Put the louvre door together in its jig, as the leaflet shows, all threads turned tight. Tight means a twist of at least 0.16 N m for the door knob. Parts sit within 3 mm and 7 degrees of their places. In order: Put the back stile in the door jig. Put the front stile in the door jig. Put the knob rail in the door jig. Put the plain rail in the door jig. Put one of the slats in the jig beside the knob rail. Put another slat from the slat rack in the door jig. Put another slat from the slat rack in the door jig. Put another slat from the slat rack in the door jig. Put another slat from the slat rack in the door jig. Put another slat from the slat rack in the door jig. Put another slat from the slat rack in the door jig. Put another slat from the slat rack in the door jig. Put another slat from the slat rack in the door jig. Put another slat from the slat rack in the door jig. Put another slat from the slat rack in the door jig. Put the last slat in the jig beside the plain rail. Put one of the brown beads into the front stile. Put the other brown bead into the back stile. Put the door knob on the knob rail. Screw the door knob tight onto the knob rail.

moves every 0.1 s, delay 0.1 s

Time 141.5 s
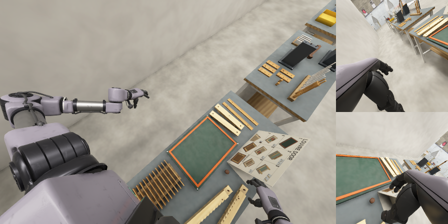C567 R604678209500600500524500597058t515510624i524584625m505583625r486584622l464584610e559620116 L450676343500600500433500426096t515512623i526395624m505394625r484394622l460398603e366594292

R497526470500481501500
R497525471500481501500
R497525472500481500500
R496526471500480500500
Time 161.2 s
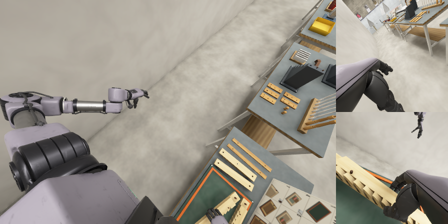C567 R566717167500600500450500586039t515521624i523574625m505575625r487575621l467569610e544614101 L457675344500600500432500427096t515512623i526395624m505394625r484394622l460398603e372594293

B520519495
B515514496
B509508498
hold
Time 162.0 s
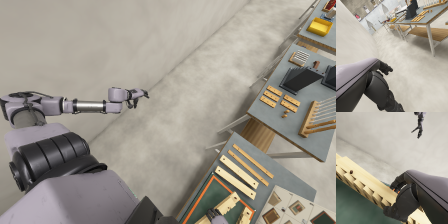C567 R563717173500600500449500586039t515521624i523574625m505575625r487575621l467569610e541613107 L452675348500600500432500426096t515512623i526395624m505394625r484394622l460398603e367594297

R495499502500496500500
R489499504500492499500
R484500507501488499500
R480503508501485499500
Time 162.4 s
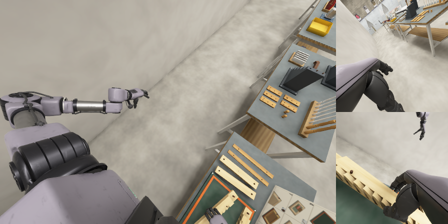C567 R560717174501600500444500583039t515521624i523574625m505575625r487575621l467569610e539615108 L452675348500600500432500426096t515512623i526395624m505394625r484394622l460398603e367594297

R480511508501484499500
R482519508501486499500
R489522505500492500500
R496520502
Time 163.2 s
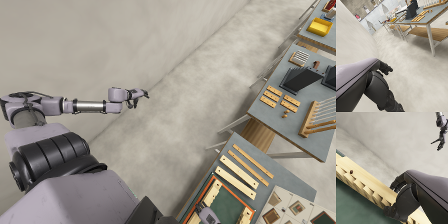C567 R551728178501600502425500566039t515521624i523574625m505575625r487575621l467569610e525631118 L452675348500600500432500426096t515512623i526395624m505394625r484394622l460398603e367594297

R500500500
R501504500
R501507500499499500500
R501507500
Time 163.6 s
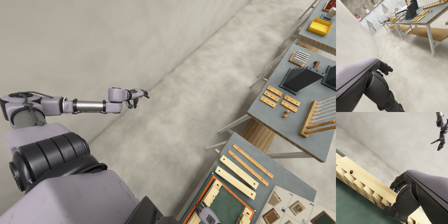C567 R551728178502600502425500566039t515521624i523574625m505575625r487575621l467569610e524631119 L452675348500600500432500426096t515512623i526395624m505394625r484394622l460398603e367594297

R500506500
R499503499
R498501498
R498499497
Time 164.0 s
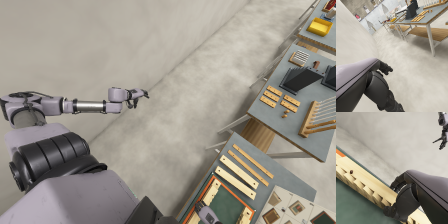C567 R551731178501600501425500566039t515521624i523574625m505575625r487575621l467569610e524634121 L452675348500600500432500426096t515512623i526395624m505394625r484394622l460398603e367594297

R498499497
R499501499
R500503499499500501500
R500504499
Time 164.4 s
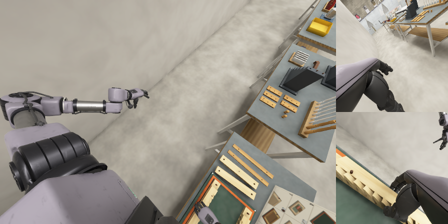C567 R550732177502600501425501566039t515521624i523574625m505575625r487575621l467569610e523633121 L452675348500600500432500426096t515512623i526395624m505394625r484394622l460398603e367594297

R500504500499500501500
R498502501499500501500
R497500502
R497500503
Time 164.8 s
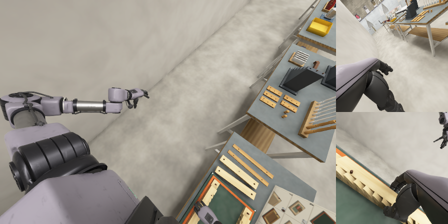C567 R550733177500600500425500566039t515521624i523574625m505575625r487575621l467569610e523635123 L452675348500600500432500426096t515512623i526395624m505394625r484394622l460398603e367594297

R497500503
hold
hold
hold
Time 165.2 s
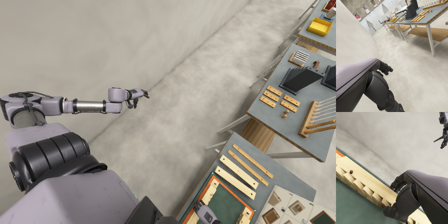C567 R549733178500600499425500566039t515520624i523574625m505574625r487575621l467569610e522636124 L452675348500600500432500426096t515512623i526395624m505394625r484394622l460398603e367594297

R499499500
hold
hold
hold
R500499500
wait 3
R499500500t502525493i499486497m500493498r500498500
Rt500507499i500496500m500498500r500499500
Rt500499500i500501500m500501500r500501500
R500500500l500501500
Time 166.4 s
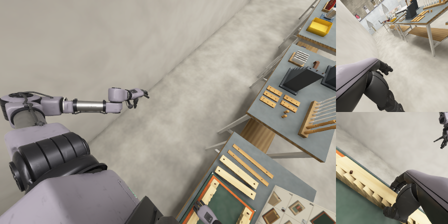C567 R549733178500600499425500566041t514519624i523575626m505575626r487575621l467569610e522635123 L452675348500600500432500426096t515512623i526395624m505394625r484394622l460398603e367594297

Ri500501500m500501500r500501500l500502500
Rt501500500i500501500m500501500r500502500
Rt500498500i500503500m500504500r500504500l499504500
Rt500493500i501507500m500507500r499507500l498509500
Rt500492500i501507500m500507500r499507500l498512500
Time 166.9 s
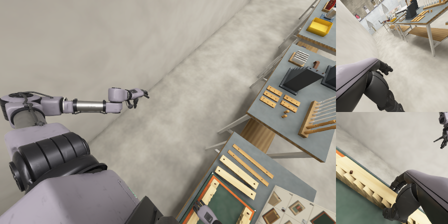C567 R549733178500600499425500566047t515516624i523578626m505578626r486578621l467573610e522635123 L452675348500600500432500426096t515512623i526395624m505394625r484394622l460398603e367594297

Rt500495500i500504500m500503500
Rr500501500l499504499
Rt500501500i500499500r500499500
R500497500
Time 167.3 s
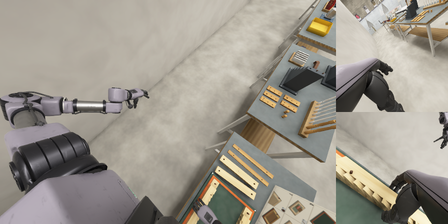C567 R549733178500600499425500566058t515510624i524583626m505583626r486584621l464583609e522635123 L452675348500600500432500426096t515512623i526395624m505394625r484394622l460398603e367594297

R499487500
R500475502t500498500i500502500m500502500r500502500l500502500
R507465506500504500500t500497500i500503500m500503500r500503500
R516463511500509500500i500503500
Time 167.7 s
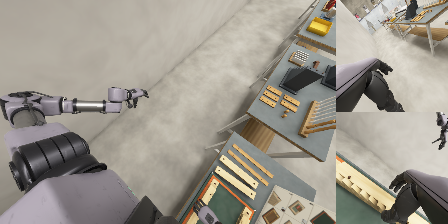C567 R550726178500600499425500566058t515510624i524583626m505584626r486584621l464584609e523632120 L452675348500600500432500426096t515512623i526395624m505394625r484394622l460398603e367594297

R525473517500514500500l500501500
R530487522500517500500
R532496524501518500500
R532499522501518500500
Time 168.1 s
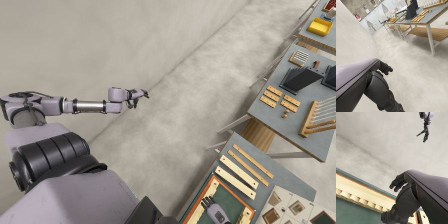C567 R561716186500600499441501581062t515508624i524585626m505586626r486586621l464586609e533626115 L452675348500600500432500426096t515512623i526395624m505394625r484394622l460398603e367594297

R532501522500518500500
R532501523500518500500
R532500524500519499500
R532500522500518499500
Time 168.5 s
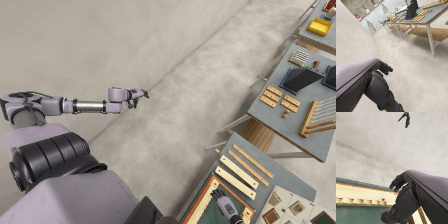C567 R575716196499600499466500594062t515508624i524585626m505586626r486586621l464586609e537631121 L452675348500600500432500426096t515512623i526395624m505394625r484394622l460398603e367594297

R531501522501518499500
R533500523501518499500
R531500522500518499500
R532500523500519499500
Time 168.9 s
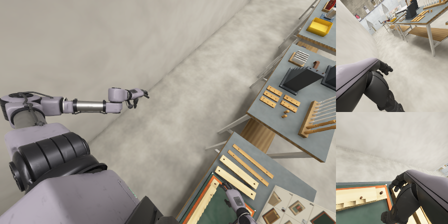C567 R589716206499600500492500600062t515508624i524585626m505586626r486586621l464586609e539637129 L452675348500600500432500426096t515512623i526395624m505394625r484394622l460398603e367594297

R532501523500518499500
R532501523500518499500
R532500523500518499500
R532500523500518499500
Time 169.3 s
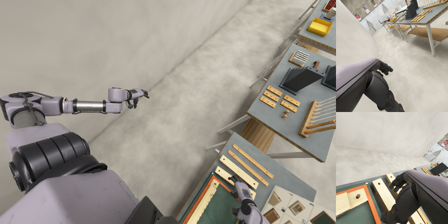C567 R603717216500600500521500598062t515508624i524585626m505586626r486586621l464586609e540644141 L452675348500600500432500426096t515512623i526395624m505394625r484394622l460398603e367594297

R531500522500518499500
R531501522499518499500
R532501523499518499500
R532503523500518499500
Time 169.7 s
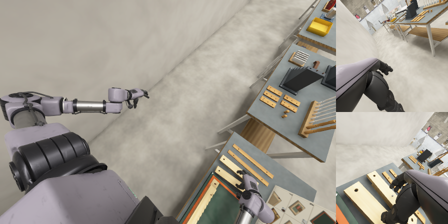C567 R617717226500600500546500589062t515508624i524585626m505586626r486586621l464586609e543648156 L452675348500600500432500426096t515512623i526395624m505394625r484394622l460398603e367594297

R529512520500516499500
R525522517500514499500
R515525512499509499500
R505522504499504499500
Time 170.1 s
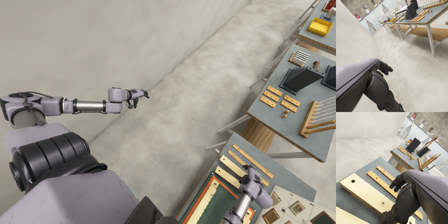C567 R629723234500600501565500576062t515508624i524585626m505586626r486586621l464586609e548650173 L452675348500600500432500426096t515512623i526395624m505394625r484394622l460398603e367594297

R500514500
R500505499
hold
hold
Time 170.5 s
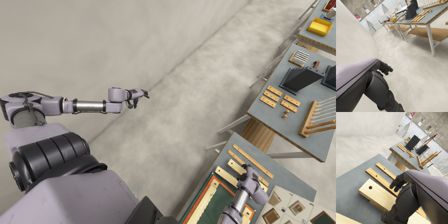C567 R630728235500600500567500575062t515508624i524585626m505586626r486586621l464586609e549649179 L452675348500600500432500426096t515512623i526395624m505394625r484394622l460398603e367594297

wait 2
B504497500
B515489500
B525481501
B530478501
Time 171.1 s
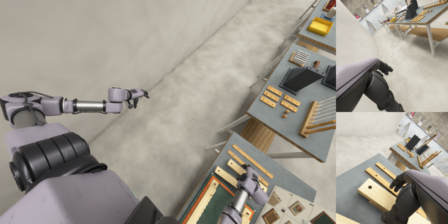C566 R632729233500600500566500575062t515508624i524585626m505586626r486586621l464586609e553650176 L454676346500600500433500426096t515512623i526395624m505394625r484394622l460398603e371594294

B524482501
B512491500
hold
hold
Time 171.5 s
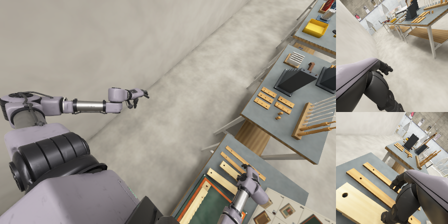C566 R634724235501600500566500575062t515508624i524585626m505586626r486586621l464586609e553646178 L455672348500600500433500426096t515512623i526395624m505394625r484394622l460398603e371591296

hold
hold
hold
R499493493
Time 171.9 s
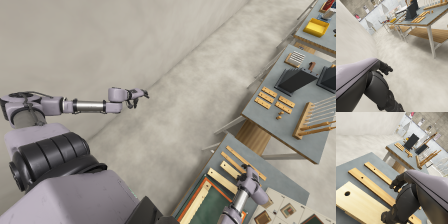C566 R633725234500600500566500575062t515508624i524585626m505586626r486586621l464586609e553646178 L455672348500600500433500426096t515512623i526395624m505394625r484394622l460398603e371591296

R499486485
R499489477
R499497475
R499507482
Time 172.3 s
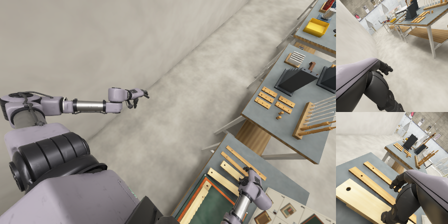C566 R633721229501600500566500575062t515508624i524585626m505586626r486586621l464586609e552647171 L455672348500600500433500426096t515512623i526395624m505394625r484394622l460398603e371591297

R499514493
R500511500
hold
hold
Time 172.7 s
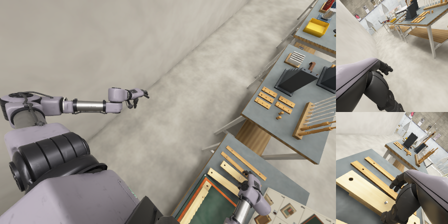C566 R632725224500600500566500575062t515508624i524585626m505586626r486586621l464586609e552646168 L454672348500600500433500426096t515512623i526395624m505394625r484394622l460398603e371591296

hold
R500512500500501500500
R500523500
R499524501
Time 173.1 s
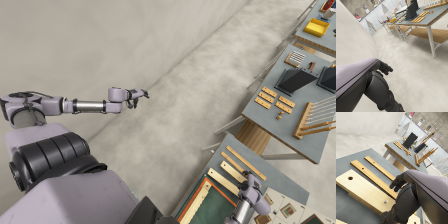C566 R632727224500600500567500575062t515508624i524585626m505586626r486586621l464586609e552646170 L455672348500600500433500426096t515512623i526395624m505394625r484394622l460398603e371591296

R500518501
R501510500
hold
hold
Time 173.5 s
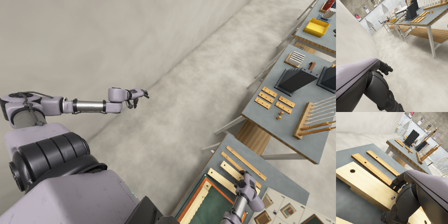C566 R632735224500600500567500574062t515508624i524585626m505586626r486586621l464586609e554646175 L455672348500600500433500426096t515512623i526395624m505394625r484394622l460398603e371591296

Rt500502500i500499500m500498500r500498500l501497500
Rt500506500i500495500m500495500r501495500l501494500
Rt500509500i499492500m500491500r501491500l502491500
Rt500511500i499490500m500489500r501489500l502490500
Rt500506500m500496500r501493500l501496500
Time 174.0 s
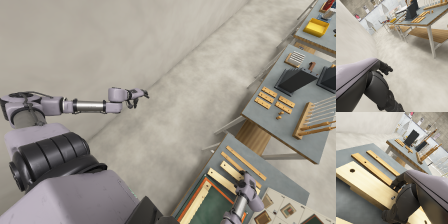C566 R632735224500600500567500574053t515513624i524581626m505581626r486581621l465580609e554646175 L455672348500600500433500426096t515512623i526395624m505394625r484394622l460398603e371591296

Rt501512498i500495499m500498499r500499500l500498500
Rt503531492i499487497m500494497r500497500
Rt505546483i498479494m500489496r500494499
R500498500i498477494m500487496
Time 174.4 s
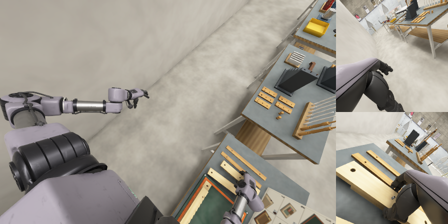C566 R632735224500600500567500574044t515518624i523577625m505578625r487577622l466575609e554646175 L455672348500600500433500426096t515512623i526395624m505394625r484394622l460398603e371591296

R500488500t505545482i498473493m500484496l500498500
R500476500l501496500
R500466499
R497461496t504543483i498474493m500485496
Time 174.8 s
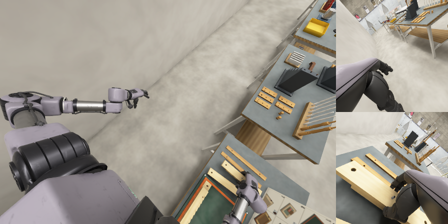C566 R632728224500600500567500574043t515519624i523577625m505577625r487577622l467572609e552646172 L455672348500600500433500426096t515512623i526395624m505394625r484394622l460398603e371591297

R487463488t504541485i498476494
R476472479t503539487i498478495m500487497
R467485472t503537488i498479495r500494499
R463495469499499500500t503535489i498480496m500488497
